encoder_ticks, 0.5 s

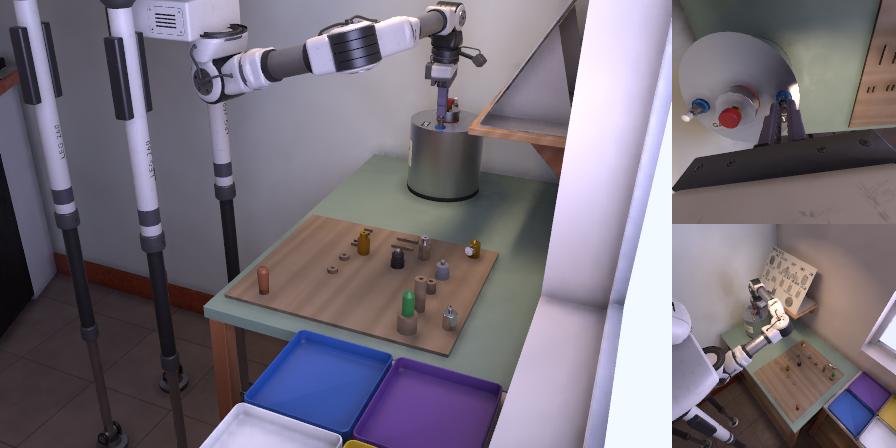R joints 13 107 -89 94 -73 90 74, 670 310 236, 0 0 -100, 13 -99 0, 10. Torso joints 667. Base. Camera 1095 -1257 741, -37 81 -46, 91 41 0
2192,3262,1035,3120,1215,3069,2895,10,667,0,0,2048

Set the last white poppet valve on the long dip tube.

2192,3260,1032,3122,1212,3066,2896,0,667,0,0,2048
